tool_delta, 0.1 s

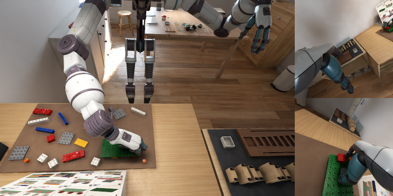R -31 706 286, 5 100 -1, 97 -5 -26, 20, tips 24 30 133, 25 86 135, 9 54 93. L 552 337 722, 0 100 0, -6 0 100, 119, tips 21 13 152, 30 -130 154, 6 -130 154. Base. Camera 748, 4 74 67, 100 -6 0

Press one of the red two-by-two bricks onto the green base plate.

R500501499500500500501t500500501i500500500m500501500 L500499500 B500500500
